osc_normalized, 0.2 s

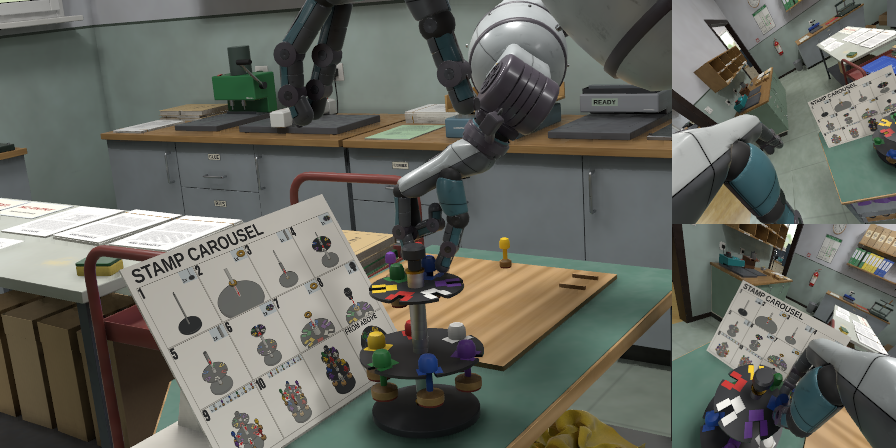R 607 196 213, 2 17 -99, 99 -12 0, 6, tips 21 40 153, 24 77 155, 9 56 79. L 511 605 489, 0 0 -100, -100 0 0, 119, tips 21 14 152, 30 -130 154, 6 -130 154. Base. Camera 241 1377 590, 38 -89 -25, -93 -37 -10

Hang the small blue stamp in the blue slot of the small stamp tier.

[0.047, 0.000, 0.001, -0.003, 0.007, 0.256, 1.00, 0.000, 0.000, 0.000, 0.000, 0.000, 0.000, 0.000, 0.000, 0.000, 0.000, 0.000, 0.000, 0.000, 0.000, 0.000, -1.00, 0.000, 0.000, 0.000, 0.000, 0.000, 0.000, 0.000, 0.000, 0.000, 0.000, 0.000, 0.000]
